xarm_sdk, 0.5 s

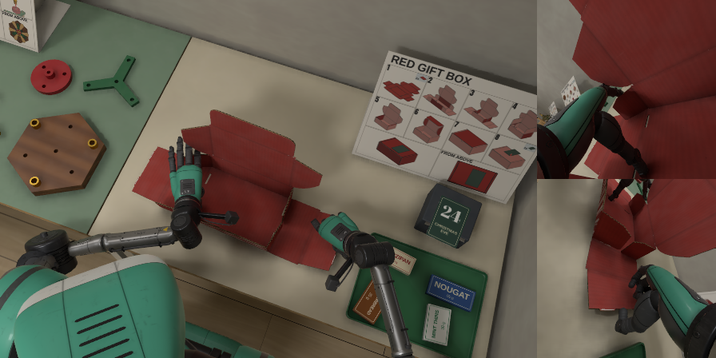R 485 -268 30, 13 -8 -99, 47 88 -1, 28, tips 15 17 107, 16 75 108, 6 43 74, -10 40 66, -21 39 60. L 524 105 40, 43 20 -88, -80 -38 -47, 96, tips 15 31 113, 21 -116 120, 4 -156 99, -17 -145 98, -39 -123 85. Base. Camera 91 -219 1226, 38 12 -92, 34 -94 2
right.set_servo_cartesian([484.9, -268.0, 30.0, -179.5, 8.5, 152.0])
right.set_gripper_position(244)
right.move_thumb(15.5, 16.9, 107.4)
right.move_index(16.2, 75.4, 107.9)
right.move_middle(6.2, 43.5, 74.2)
right.move_ring(-10.3, 39.9, 65.7)
right.move_little(-21.5, 38.8, 59.5)
left.set_servo_cartesian([524.4, 105.0, 39.7, -152.0, -0.3, -64.9])
left.set_gripper_position(850)
left.move_thumb(14.7, 31.0, 113.1)
left.move_index(21.3, -115.7, 119.8)
left.move_middle(4.2, -156.0, 99.2)
left.move_ring(-17.4, -144.6, 97.6)
left.move_little(-38.5, -123.2, 84.6)
base.move(0.0, 0.0, 0.0)

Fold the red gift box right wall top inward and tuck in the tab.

right.set_servo_cartesian([488.8, -236.5, 55.3, -170.6, 12.3, 153.3])
right.set_gripper_position(195)
right.move_thumb(19.9, 22.1, 104.0)
right.move_index(16.2, 75.3, 107.9)
right.move_middle(6.0, 43.9, 74.2)
right.move_ring(-10.5, 40.0, 65.8)
right.move_little(-20.8, 38.7, 59.2)
left.set_servo_cartesian([526.6, 107.6, 24.7, -149.8, 0.4, -64.6])
left.move_thumb(19.2, 27.3, 116.3)
left.move_index(22.1, -112.3, 121.7)
left.move_middle(4.0, -157.6, 96.6)
left.move_ring(-17.4, -144.5, 97.6)
left.move_little(-38.4, -123.3, 84.5)
base.move(0.0, 0.1, 0.0)
